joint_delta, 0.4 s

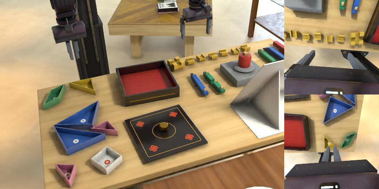R joints 108 24 -125 130 -59 -3 5, 311 -92 975, 0 0 -100, 7 -100 0, 10. L joints 83 114 -118 123 -58 -16 94, 205 450 903, 0 0 -100, 0 -100 0, 110. Torso joints 830. Base. Camera 1398 -122 1557, -78 20 -60, 29 95 -7

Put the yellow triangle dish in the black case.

R467421470519536437301500 L500500501501499500501500 B500500500
